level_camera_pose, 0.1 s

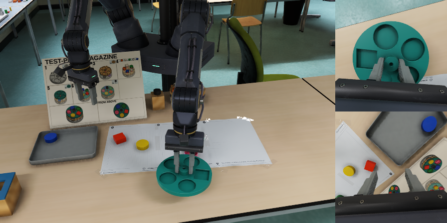R -319 537 960, 0 100 0, -84 0 54, 60. L 31 629 669, -3 98 -18, -98 0 17, 31. Base. Camera 722, -2 53 85, 100 3 0
R420634490500600500416500554060 L508657417497598482402500517031 B500500500

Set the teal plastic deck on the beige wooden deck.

L508653425496599483402500522024
